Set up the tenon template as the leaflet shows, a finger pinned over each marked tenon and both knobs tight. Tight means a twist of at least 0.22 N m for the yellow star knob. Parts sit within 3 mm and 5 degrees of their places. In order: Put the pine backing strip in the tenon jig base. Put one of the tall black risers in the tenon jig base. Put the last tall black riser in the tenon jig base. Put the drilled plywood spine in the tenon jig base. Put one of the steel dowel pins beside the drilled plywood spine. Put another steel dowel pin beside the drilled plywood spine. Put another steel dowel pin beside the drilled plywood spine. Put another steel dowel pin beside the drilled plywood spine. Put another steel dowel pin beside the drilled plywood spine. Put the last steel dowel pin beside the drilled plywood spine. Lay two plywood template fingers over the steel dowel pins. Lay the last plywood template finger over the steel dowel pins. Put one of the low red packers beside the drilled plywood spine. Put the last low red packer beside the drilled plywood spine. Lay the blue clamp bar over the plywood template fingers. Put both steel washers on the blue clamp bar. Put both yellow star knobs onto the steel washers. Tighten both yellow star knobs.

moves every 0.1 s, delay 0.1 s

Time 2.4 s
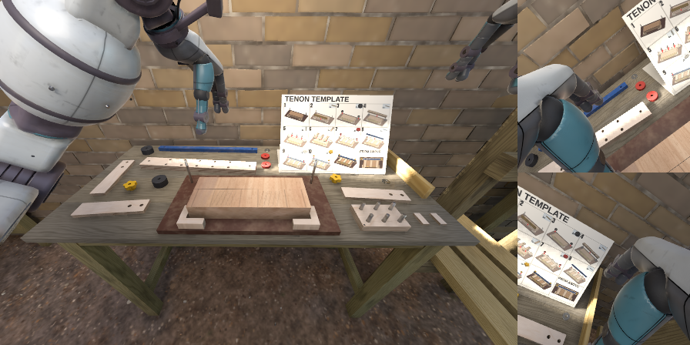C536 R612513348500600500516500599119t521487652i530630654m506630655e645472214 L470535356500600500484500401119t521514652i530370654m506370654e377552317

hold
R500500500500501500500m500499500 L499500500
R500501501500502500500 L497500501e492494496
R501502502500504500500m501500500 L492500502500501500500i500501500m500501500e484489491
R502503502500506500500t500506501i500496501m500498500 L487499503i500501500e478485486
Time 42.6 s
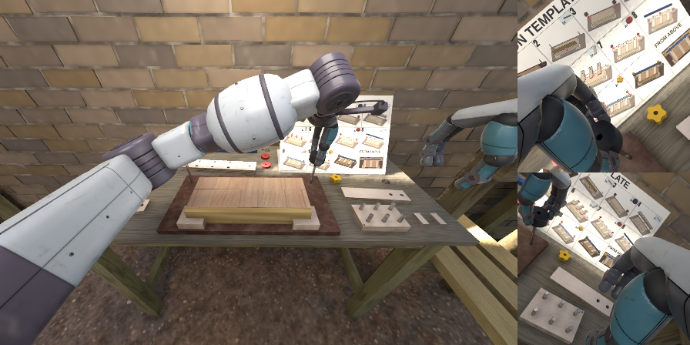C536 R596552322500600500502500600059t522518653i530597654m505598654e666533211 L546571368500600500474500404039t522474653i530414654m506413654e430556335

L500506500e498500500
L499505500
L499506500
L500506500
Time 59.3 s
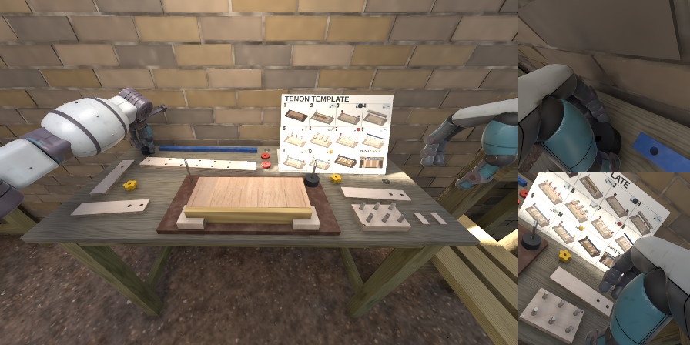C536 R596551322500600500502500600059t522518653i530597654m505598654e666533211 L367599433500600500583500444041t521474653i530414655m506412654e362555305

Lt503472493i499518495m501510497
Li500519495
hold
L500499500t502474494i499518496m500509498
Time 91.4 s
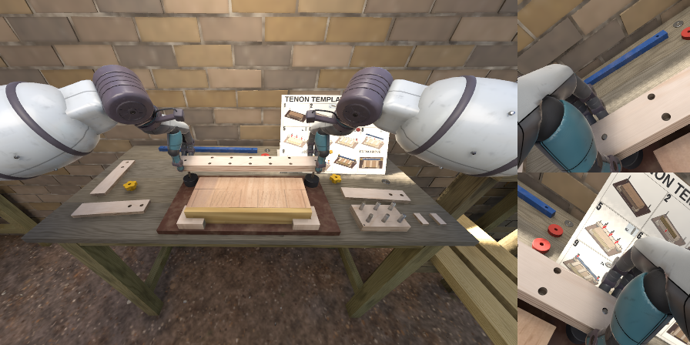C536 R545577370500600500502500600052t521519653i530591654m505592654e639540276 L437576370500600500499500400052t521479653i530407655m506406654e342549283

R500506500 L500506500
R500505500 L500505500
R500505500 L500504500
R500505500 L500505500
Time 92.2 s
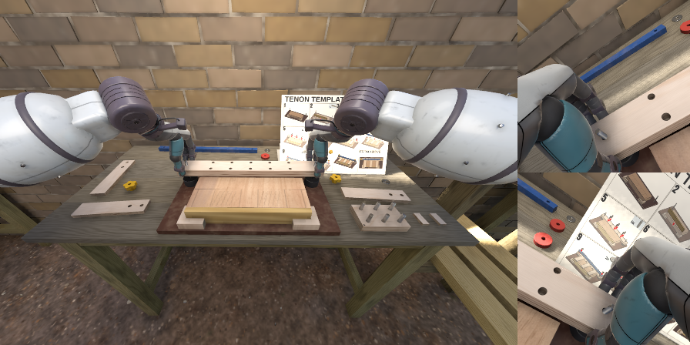C536 R545582370500600500502500600052t521519653i531591654m505592654e639543276 L437581370500600500499500400052t522479653i530407655m506406654e342551282

R500505500 L499506500
R500505500 L499505500
R500505500 L499505500
R500506500 L500505500
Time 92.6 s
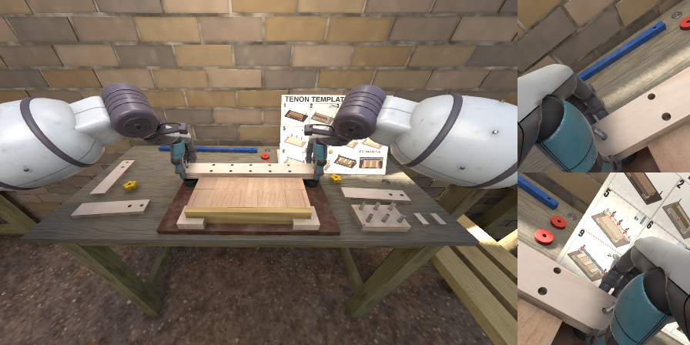C536 R545584370500600500502500600052t521519653i531591654m505592654e639544276 L437584370500600500499500400052t522479653i530407655m506406654e341551281

R500506499e501499499 L500505500
R500506499 L500505500
R500505500 L500505499
R500504500 L500504499
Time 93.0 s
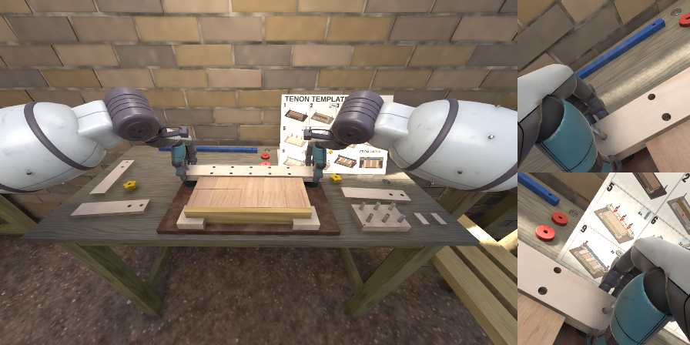C536 R545587369500600500502500600052t521519653i531591654m505592655e640544275 L437586370500600500499500400052t522479653i530407655m506406654e341552281

L500503500
R500501499 L500502500
hold
R500501500
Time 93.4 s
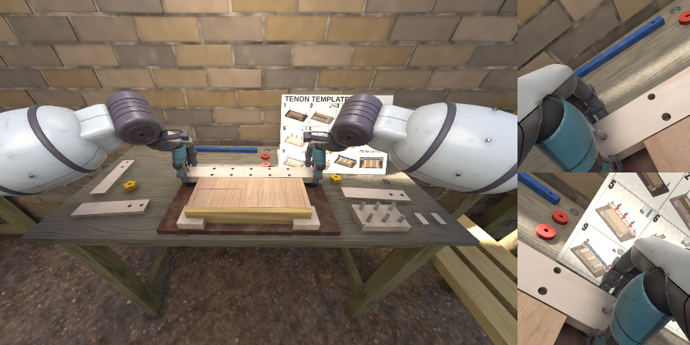C536 R545588369500600501502499600052t521519653i531591654m505592655e640545275 L437587370500600500499500400052t522479653i530407655m506406654e341552281

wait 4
R500499500
hold
hold
hold
R500500500t502517497i499489498m500494498 L500500500t502483498i500511498m500506499
Rt500503500i500498500m500499500 Lt500497500i500502500m500501500
Rt500499500i500501500m500501500 Lt500501500i500499500m500499500
hold
Ri500501500m500501500 Lt500500499i500499500m500499500
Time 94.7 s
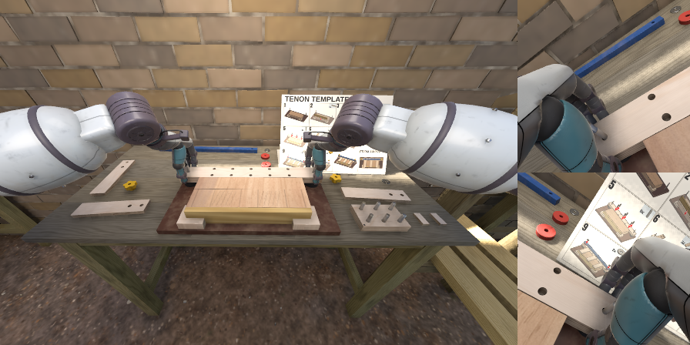C536 R545588369500600501502499600056t521516653i530593655m505593655e640545276 L437587370500600500499500400056t522482653i530405655m506405655e341552281

Rt500499500i500501500m500501500 Lt500501500i500499500m500499500
Rt500497500i500504500m500504500 Lt500503500i500496500m500496500
Rt500494500i500510500m500509500 Lt500507500i500491500m500492500
Rt500495500i500508500 Lt500504500i500493500m500494500
Rt500499500
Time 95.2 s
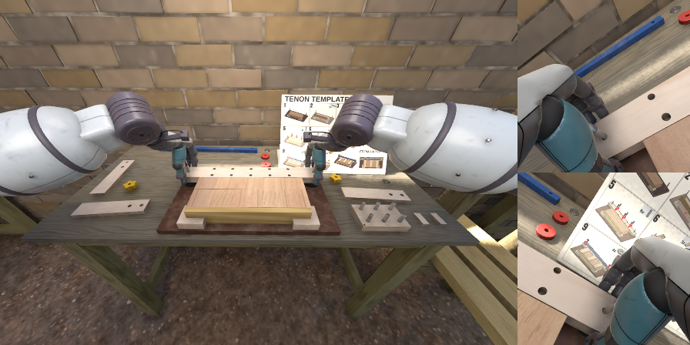C536 R545588369500600500502500600069t521512653i531601655m505601655e640545276 L437587370500600500499500400068t521487653i530398655m506398655e341552281

Rt500502500i499501500 Li499500500
hold
Lt500499500
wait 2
L500498500
R500498500 L500494500
R500494500 L500488500
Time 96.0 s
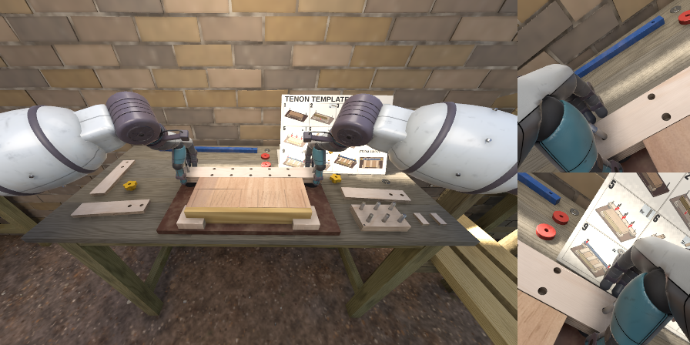C536 R545588369500600500502500600068t521514653i530602655m505602655e640544276 L437587370500600500499500400068t521486653i529398655m506398655e341552281

R500488500 L501483501
R500483500 L501476501
R500479500 L500471500
R500477500 L500465500
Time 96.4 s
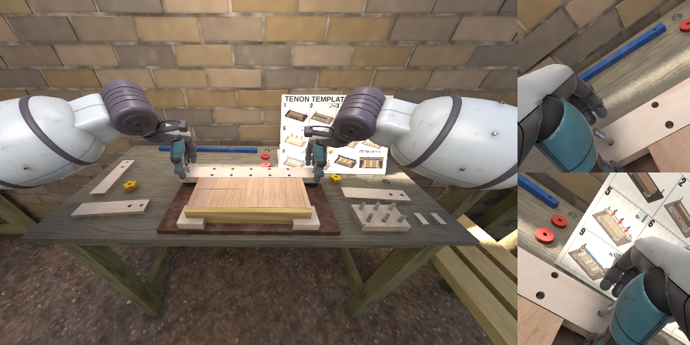C536 R545582369500600501502499600068t521514653i530602655m505602655e639542276 L437579371500600500499500400068t521486653i529398655m506398655e342550283

R500476500e499486502 L499464501500501500500
R500475500 L493469502500506500500e498488498
R501475499 L485478502500511500500
R503477496500497500500 L480485502500514500500
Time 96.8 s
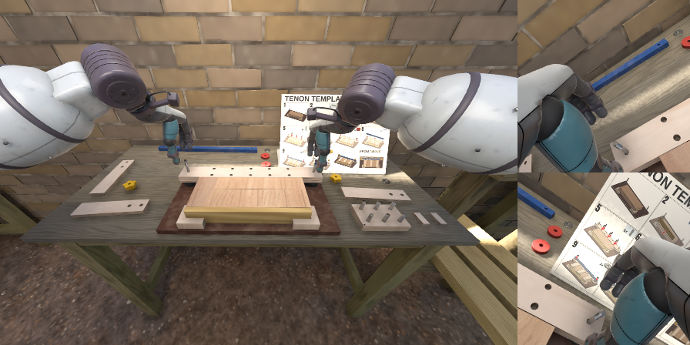C536 R545573369500600500502500600068t521514653i530602655m505602655e639536276 L435566371500600500493500400068t521486653i529398655m506398655e341546282

R506482492499495499500 L478493502500515500500
R511487487499493500500 L479495503500515500500
R514491483500492500500 L479496503500515499500
R516494481500491500500 L479496503500515499500
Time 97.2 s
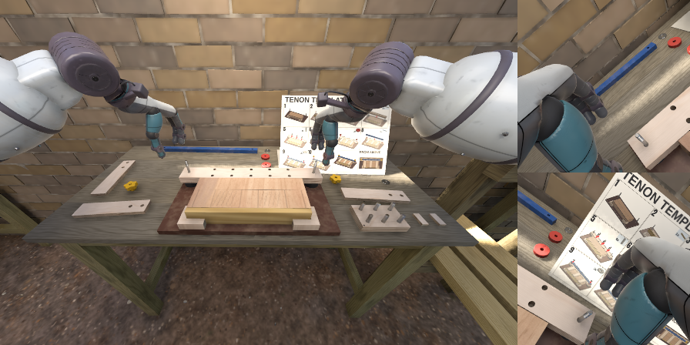C536 R549566365500600500494500600068t521514653i530602655m505602655e643535271 L427563372499600500472500404068t521486653i529398655m506398655e337545275

R516495481499490500500 L478497502500515500500
R517497481499490500500 L477499502500515500500
R517498481499490500500 L476500503500515499500
R517500481499490500500 L476500502500515499500
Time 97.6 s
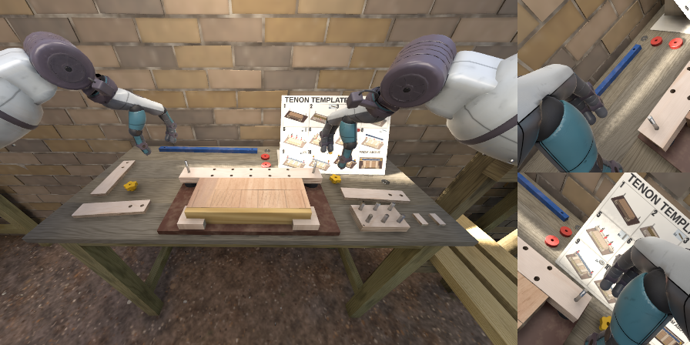C536 R555564357501600500480500598068t521514653i530602655m505602655e650536261 L418562373500600500451500413068t521486653i529398655m506398655e334544269

R517501482499490500500 L475499502500516500500
R518502482500490501500 L475500502500516500500
R518503482500490501500 L474500503500515500500
R518504482499490500500 L473501503499515500500
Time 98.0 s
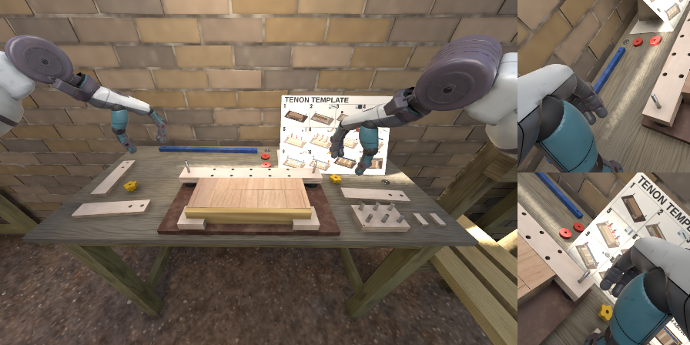C536 R562565350501600501466500594068t521514653i530602655m505602655e656538249 L407562374500600501433501426068t521486653i529398655m506398655e332544265

R517505483499490500500 L473501503499515500500
R516506484499491500500 L474501502499514500500
R515508485499492500500e509500477 L475501502500513501500
R514508487499493500500 L479500502500512501500e501498504
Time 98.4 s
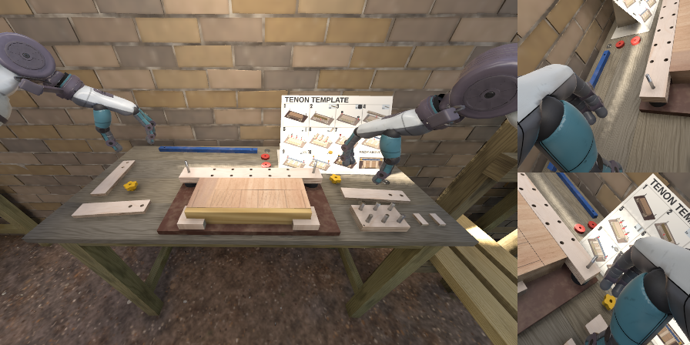C536 R569567342501600500453500588068t521514653i530602655m505602655e660539239 L396562375501600501419501441068t521486653i529398655m506398655e332544265

R512506490500494501500 L482501502499510501500
R510504493500496501500 L485498501499508500500
R508504495499497500500 L489500501500506500500
R505504497499498500500 L491500501500504500500
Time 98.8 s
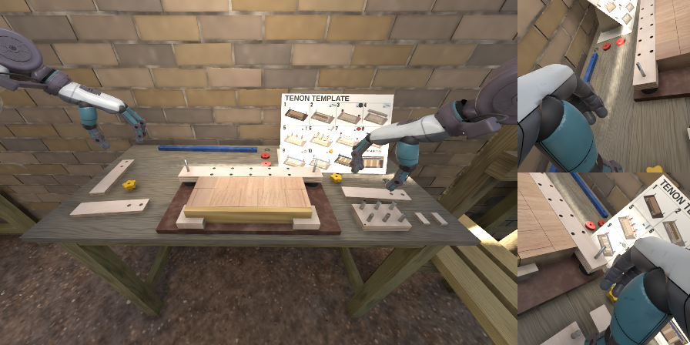C536 R574568338500600500447500585068t521514653i530602655m505602655e662539233 L389561375501600500411501453068t521486653i529398655m506398655e332542266

R503503498500498500500 L494501501500503501500
R502501499500499500500
hold
R500500500
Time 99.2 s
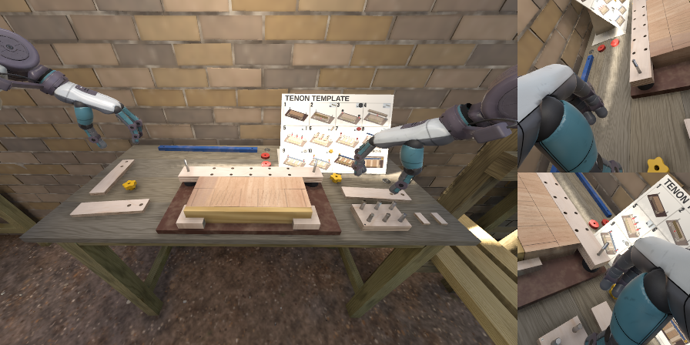C536 R575569337501600500445500583068t521514653i530602655m505602655e662539232 L387561376500600501410500457068t521486653i529398655m506398655e333543267

hold
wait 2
Rt500499500i500501500m501499499
Rt500494501i498508501m501486495
Rt500484501i495518501m501464476
